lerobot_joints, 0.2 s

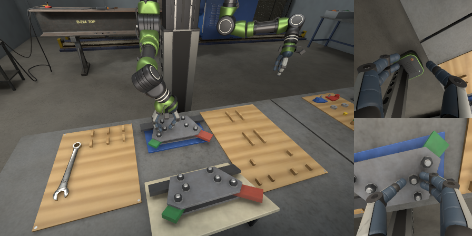R joints 12 13 68 38 -86 80, 532 -255 53, -1 -4 -100, -12 -99 4, 28, tips 0 -23 145, 12 22 147, -12 22 147. L joints 52 -6 108 40 -98 101, 349 452 164, -1 0 -100, 83 -56 0, 55, tips 0 37 146, 12 -35 146, -12 -36 146. Torso joints 843. Base. Camera 1049 -374 537, -73 24 -63, 29 96 4
{"right_j1.pos": 12.2, "right_j2.pos": 13.0, "right_j3.pos": 67.7, "right_j4.pos": 37.8, "right_j5.pos": -85.9, "right_j6.pos": 80.1, "right_grip.pos": 22, "right_thumb_x.pos": 0.0, "right_thumb_y.pos": -22.9, "right_thumb_z.pos": 145.5, "right_index_x.pos": 11.5, "right_index_y.pos": 21.7, "right_index_z.pos": 146.9, "right_middle_x.pos": -11.5, "right_middle_y.pos": 22.3, "right_middle_z.pos": 146.5, "left_j1.pos": 52.3, "left_j2.pos": -5.7, "left_j3.pos": 108.1, "left_j4.pos": 40.2, "left_j5.pos": -97.5, "left_j6.pos": 100.6, "left_grip.pos": 44, "left_thumb_x.pos": 0.0, "left_thumb_y.pos": 36.6, "left_thumb_z.pos": 145.7, "left_index_x.pos": 11.5, "left_index_y.pos": -35.0, "left_index_z.pos": 146.2, "left_middle_x.pos": -11.5, "left_middle_y.pos": -36.2, "left_middle_z.pos": 146.4, "t1.pos": 842.9, "forward.pos": 0.0, "left.pos": 0.0, "turn_left.pos": 0.0}

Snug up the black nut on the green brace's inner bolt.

{"right_j1.pos": 12.6, "right_j2.pos": 12.9, "right_j3.pos": 67.4, "right_j4.pos": 38.3, "right_j5.pos": -85.1, "right_j6.pos": 80.1, "right_grip.pos": 11, "right_thumb_x.pos": 0.0, "right_thumb_y.pos": -14.4, "right_thumb_z.pos": 145.5, "right_index_x.pos": 11.5, "right_index_y.pos": 15.8, "right_index_z.pos": 146.9, "right_middle_x.pos": -11.5, "right_middle_y.pos": 13.3, "right_middle_z.pos": 146.5, "left_j1.pos": 52.2, "left_j2.pos": -5.7, "left_j3.pos": 108.1, "left_j4.pos": 40.1, "left_j5.pos": -97.5, "left_j6.pos": 100.7, "left_grip.pos": 44, "left_thumb_x.pos": 0.0, "left_thumb_y.pos": 36.5, "left_thumb_z.pos": 145.7, "left_index_x.pos": 11.5, "left_index_y.pos": -35.3, "left_index_z.pos": 146.2, "left_middle_x.pos": -11.5, "left_middle_y.pos": -36.3, "left_middle_z.pos": 146.4, "t1.pos": 842.8, "forward.pos": 0.2, "left.pos": -0.1, "turn_left.pos": 0.0}
